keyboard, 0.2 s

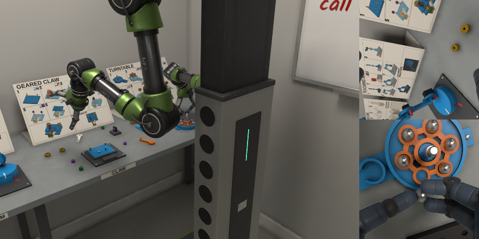R 27 640 1574, 2 98 -20, -90 -7 -43, 5, tips 0 -11 129, 12 10 131, -12 12 131. L -464 460 1177, -68 56 47, 46 83 -32, 126, tips 0 75 145, 12 -74 147, -12 -74 147. Base. Camera 692, 0 39 92, 100 1 0

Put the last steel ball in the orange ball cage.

R> d1 f2 s5 x5
